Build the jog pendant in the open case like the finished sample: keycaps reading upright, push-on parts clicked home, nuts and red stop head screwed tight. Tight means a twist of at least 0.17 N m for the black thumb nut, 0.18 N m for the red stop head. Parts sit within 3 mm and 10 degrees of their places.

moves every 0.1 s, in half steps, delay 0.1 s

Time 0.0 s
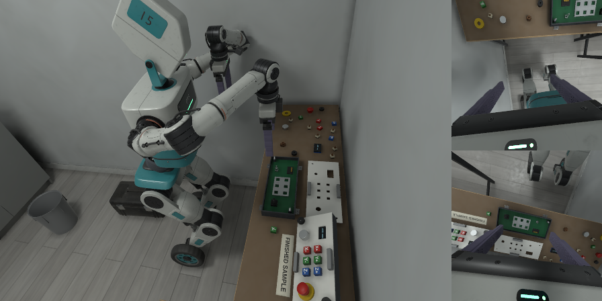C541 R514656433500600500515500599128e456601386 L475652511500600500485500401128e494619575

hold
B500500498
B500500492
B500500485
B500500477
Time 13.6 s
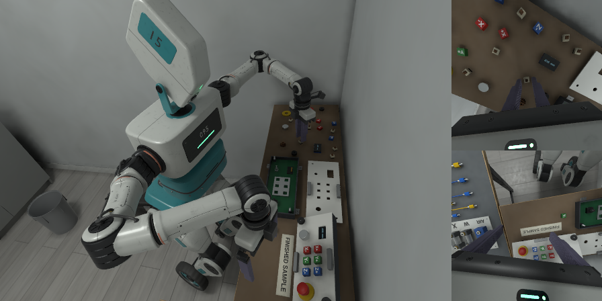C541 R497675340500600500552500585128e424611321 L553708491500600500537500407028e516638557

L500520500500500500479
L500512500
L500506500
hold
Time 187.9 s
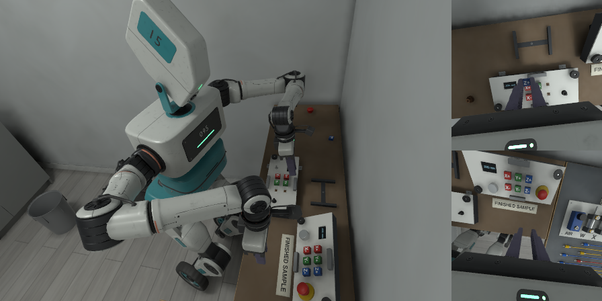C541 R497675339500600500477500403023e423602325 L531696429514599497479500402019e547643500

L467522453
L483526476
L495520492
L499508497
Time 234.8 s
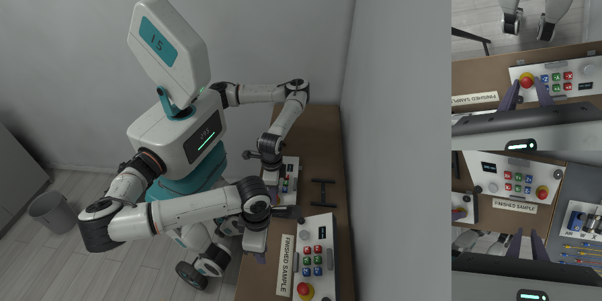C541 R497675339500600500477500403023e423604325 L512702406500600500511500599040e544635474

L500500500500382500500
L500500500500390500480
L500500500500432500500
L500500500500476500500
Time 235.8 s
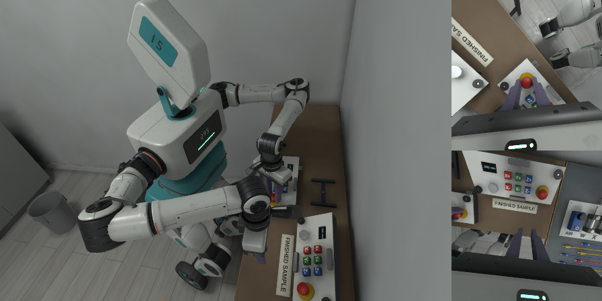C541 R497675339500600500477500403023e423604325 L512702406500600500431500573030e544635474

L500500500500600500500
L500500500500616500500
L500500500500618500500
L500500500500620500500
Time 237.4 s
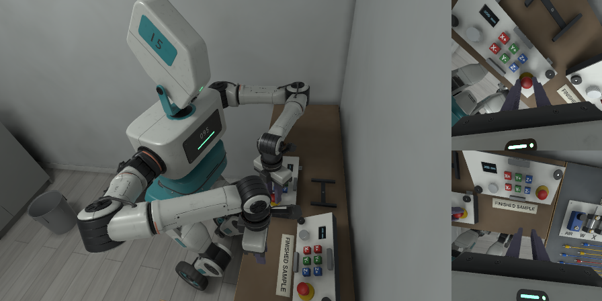C541 R497675339500600500477500403023e423603325 L512702406500600500558500418030e544638474

L502500501500620500500
L502500501500618500500
L502500501500618500500
L502500501500618500500
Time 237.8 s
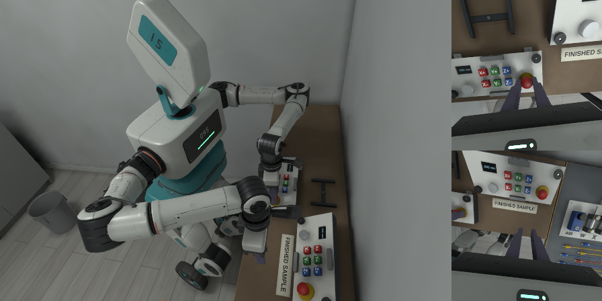C541 R497675339500600500477500403023e423603325 L512702406500600500472500404030e544639474

L500500500500610500510
L500500500500568500500
L500500500500524500500
hold
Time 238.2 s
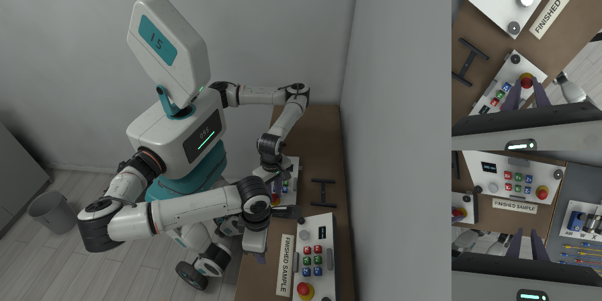C541 R497675339500600500477500403023e423603325 L512702406500600500415500448034e544639474

L500500500500492500500
L500500500500450500500
L500500500500406500500
L500500500498386499500
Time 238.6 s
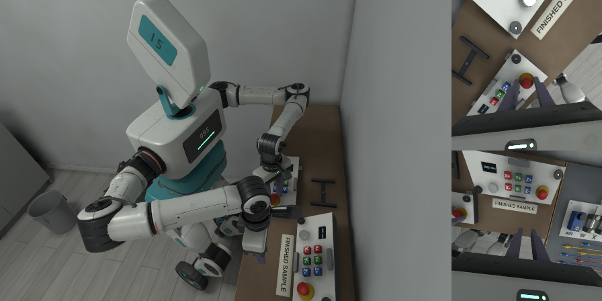C541 R497675339500600500477500403023e423603325 L512702406500600500423500437040e544639474

Re499500502 L500500500498382499500e501492503
L500500500499382502500
L500500500499382502500
L500500500500380500500
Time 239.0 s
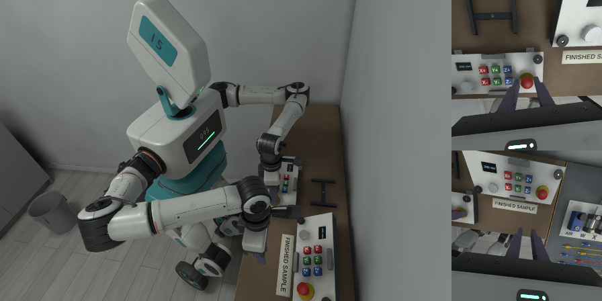C541 R497675339500600500477500403023e423603325 L512702406500600500499500400040e544638474

L500500500500382500500
L498500499500382500500
L500500500500382500500
L500500500500382500500e500494500
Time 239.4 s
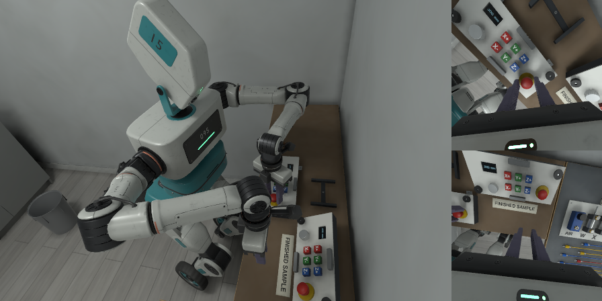C541 R497675339500600500477500403023e423603325 L512702406500600500578500437040e544638474

L500500500498382499500
L500500500498382499500
L500500500500382500500
L500500500500382500500e500494500
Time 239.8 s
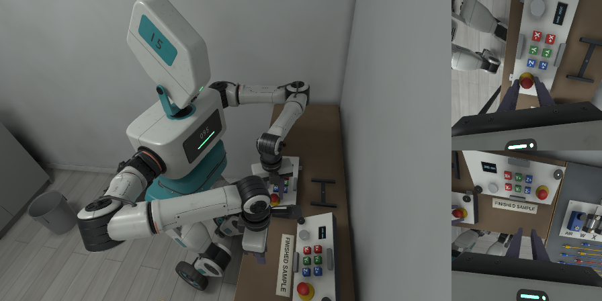C541 R497675339500600500477500403023e423603325 L512702406500600500598500522040e544638474

L500500500500382500500
L500500500500382500500
L500500500500380500500
L500500500500382500500e499488502
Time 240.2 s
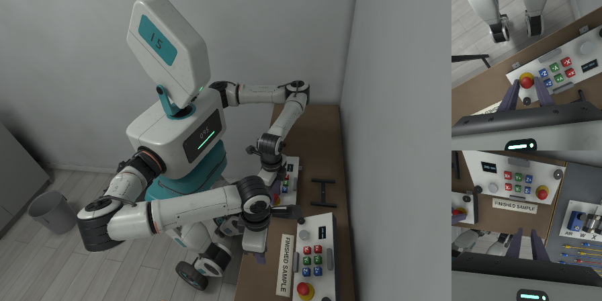C541 R497675339500600500477500403023e423603325 L512702406500600500544500590040e544637474

L500500500500382500500
L500498500500382500500
L500498500500390500480
L500500500500432500500
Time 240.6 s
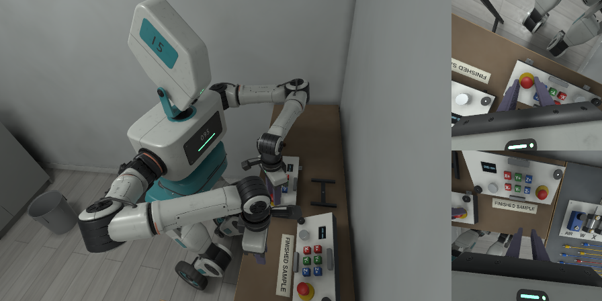C541 R497675339500600500477500403023e423604325 L512702406500600500457500590040e544635474

L500500500500476500500
hold
hold
hold
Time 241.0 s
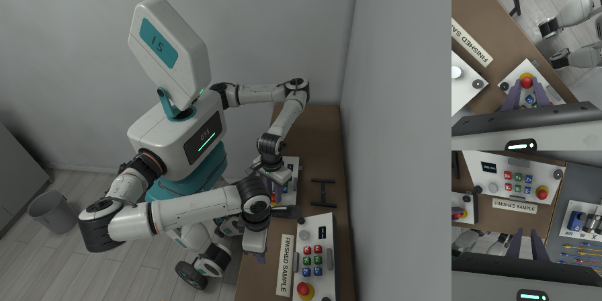C541 R497675339500600500477500403023e423604325 L512702406500600500432500573030e544635474

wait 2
L500500500500548500500
L500500500500598500500
L500500500500616500500
L500500500500616500500
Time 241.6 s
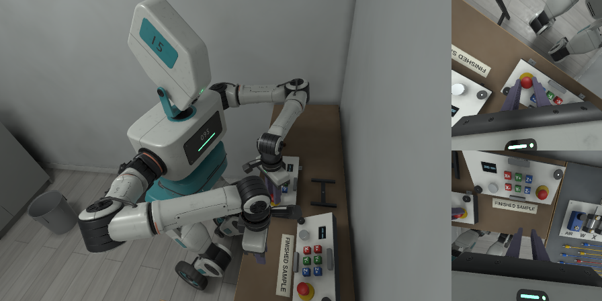C541 R497675339500600500477500403023e423604325 L512702406500600500462500592030e544635474

L500500500500616500500
L500500500500616500500
L500500500500616500500
L500500500500616500500
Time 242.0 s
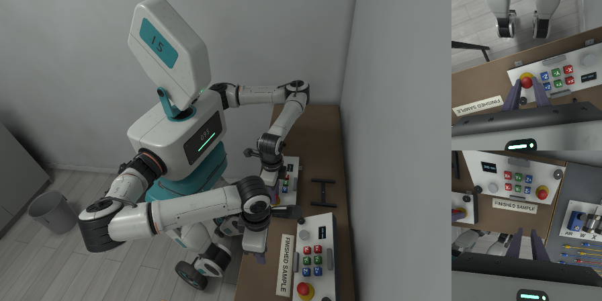C541 R497675339500600500477500403023e423604325 L512702406500600500547500588030e544637474

L500500500500616500500
L500500500500616500500e500496500
L500500500500616500500
L500500500500616500500
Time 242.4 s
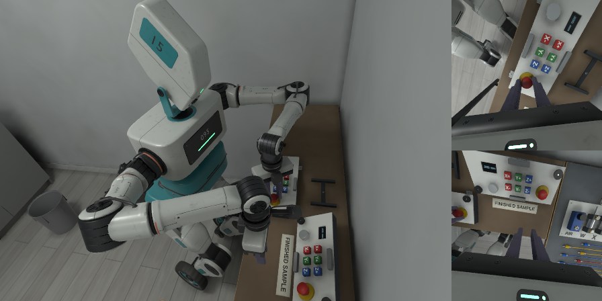C541 R497675339500600500477500403023e423604325 L512702406500600500598500520030e544637474

L500500500500618500500
L502500501500618500500
L502500501500616500500
L502500501500616500500
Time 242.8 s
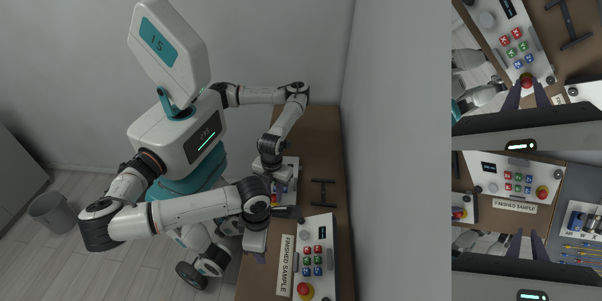C541 R497675339500600500477500403023e423604325 L512702406500600500577500437030e544638474

L502500501500616500500
L502500501500616500500
L502500501500616500500
L502500501500616500500
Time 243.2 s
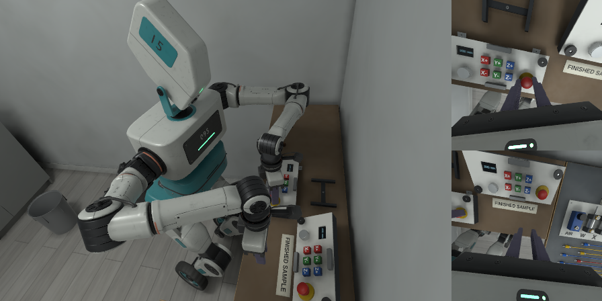C541 R497675339500600500477500403023e423604325 L512702406500600500500500400030e544639474

L502500501500616500500e500498500
L502500501500618500500
L500500500500620500500
R500500500 L500500500500496500500
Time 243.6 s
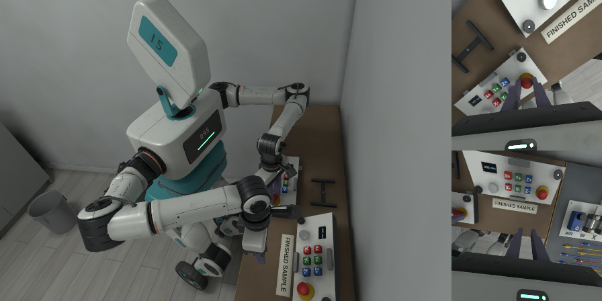C541 R497675339500600500477500403023e423603325 L512702406500600500424500435031e544639474

hold
hold
L500500500500496500500
hold
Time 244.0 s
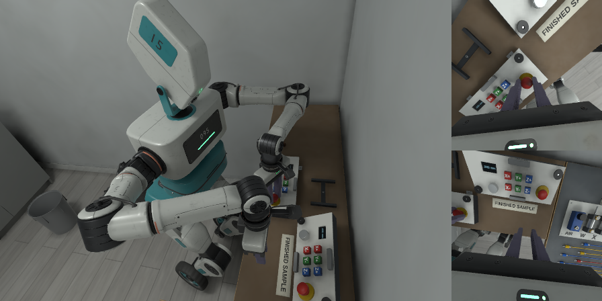C541 R497675339500600500477500403023e423603325 L512702406500600500425500434030e544640474

L500500500500498500500
L500500500500532500500
L500500500500582500500
L499500502500614500500
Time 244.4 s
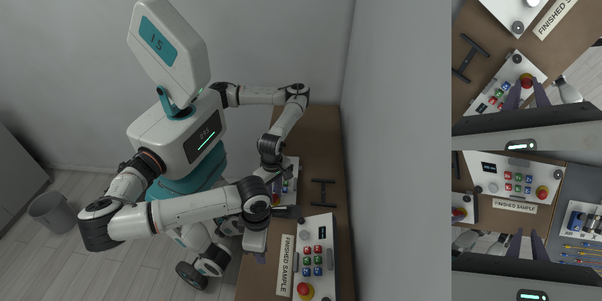C541 R497675339500600500477500403023e423603325 L512702406500600500415500447031e544640474

L499500502500620500500
L502500501500586500500
L500500500500540500500
hold
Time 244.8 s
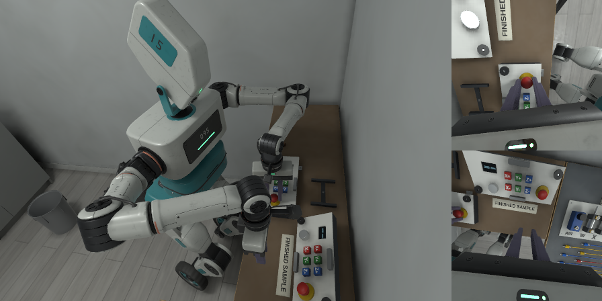C541 R497675339500600500477500403023e423603325 L512702406499600500401499513031e544640474

hold
L500500500500504500510
hold
hold
hold
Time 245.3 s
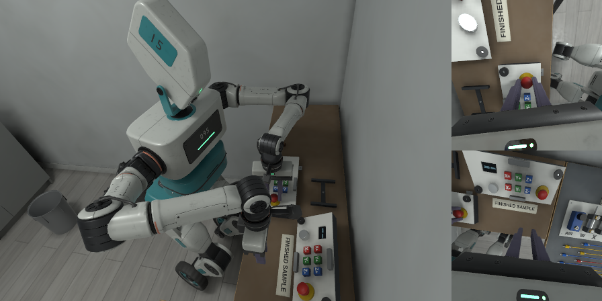C541 R497675339500600500477500403023e423603325 L512702406500600500401500515036e544640474

L500494500
L500478500
L500454500
L496426500
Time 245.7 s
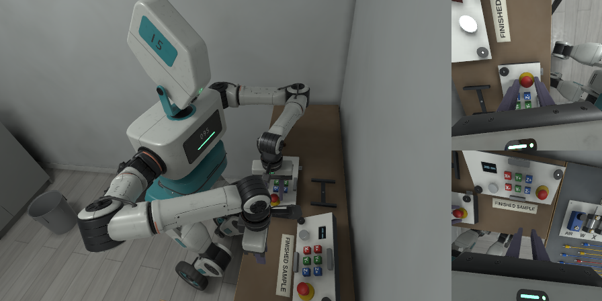C541 R497675339500600500477500403023e423603325 L512700406500600500401500516040e544639474

L490408503
L481404505
L471414508
L460436508e488454487
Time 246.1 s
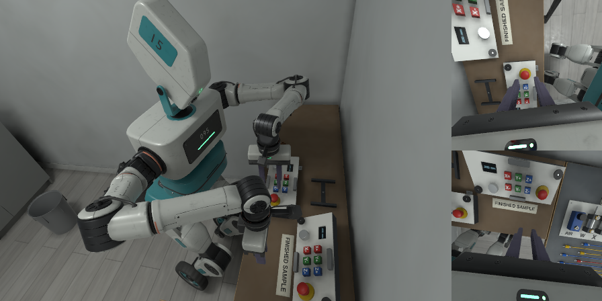C541 R497675339500600500477500403023e423603325 L509682407500600500401500516040e543630473

L458460509
L464486510
L474504507500500500500
hold
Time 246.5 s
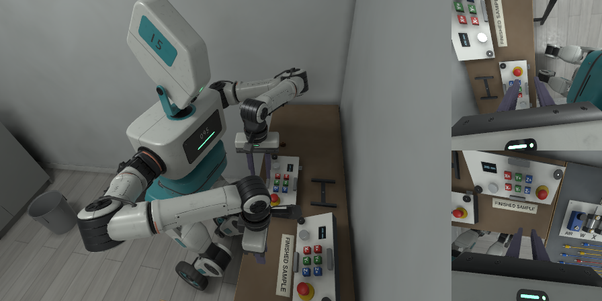C541 R497675339500600500477500403023e423603325 L501672409500600500401500516040e541623470

hold
hold
L500502500
hold
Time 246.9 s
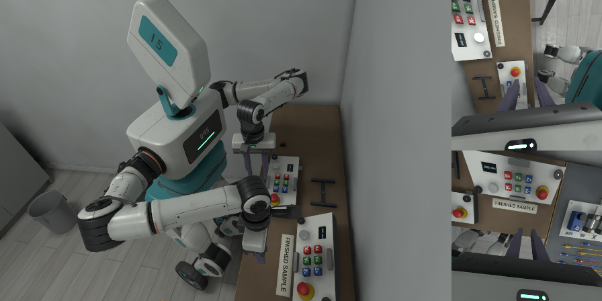C541 R497675339500600500477500403023e423603325 L500673409500600500401500516040e541623469

hold
hold
hold
hold
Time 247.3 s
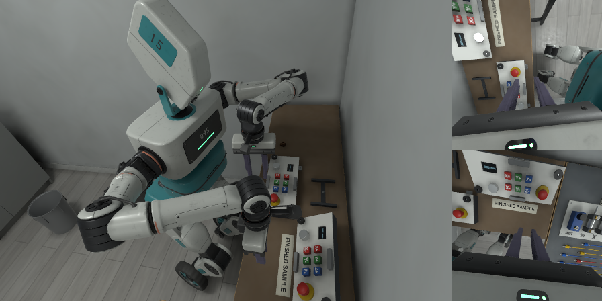C541 R497675339500600500477500403023e423603325 L499673409500600500401500516040e541623469

hold
hold
hold
hold
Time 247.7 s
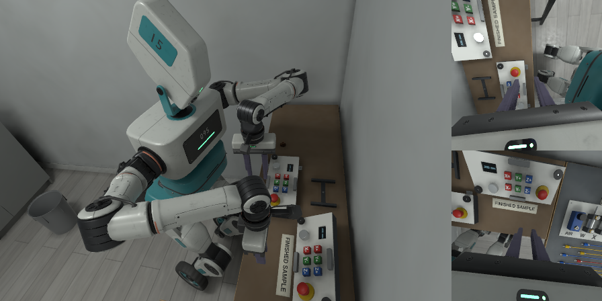C541 R497675339500600500477500403023e423603325 L499673409500600500401500516040e541623469

done
